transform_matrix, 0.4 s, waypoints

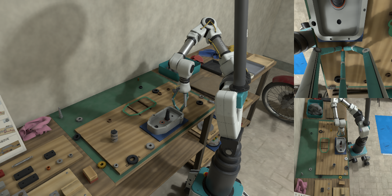R 347 -58 37, 0 0 -100, 71 -70 0, 5, tips 0 -10 198, 7 4 198, -7 4 198. Base. Camera -42 1008 872, 42 -71 -56, -85 -53 3
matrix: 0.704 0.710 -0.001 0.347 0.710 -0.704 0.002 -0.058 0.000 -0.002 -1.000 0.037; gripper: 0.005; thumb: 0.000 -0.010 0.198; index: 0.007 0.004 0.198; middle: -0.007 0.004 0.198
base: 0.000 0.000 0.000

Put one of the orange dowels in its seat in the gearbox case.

matrix: 0.702 0.713 -0.005 0.347 0.713 -0.702 0.009 -0.058 0.003 -0.009 -1.000 0.051; gripper: 0.000; thumb: 0.000 -0.001 0.195; index: -0.005 -0.003 0.193; middle: 0.006 -0.004 0.192
